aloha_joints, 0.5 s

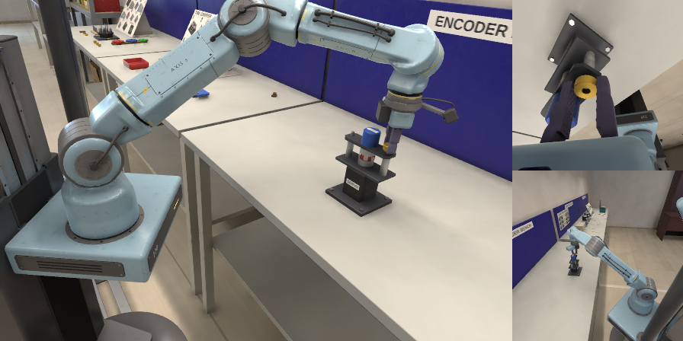R joints -30 51 -53 65 10 96 137, 680 70 171, 0 0 -100, -5 -100 0, 24. Torso joints 507. Base. Camera 424 -626 497, -4 86 -50, 100 6 3
[-0.526, 0.899, -0.918, 1.133, 0.171, 1.682, 2.392, 0.34, 0.507, 0.000, 0.000, 0.000]

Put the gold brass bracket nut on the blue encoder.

[-0.492, 0.887, -0.847, 1.111, 0.118, 1.667, 2.197, 0.55, 0.507, 0.000, 0.000, 0.000]
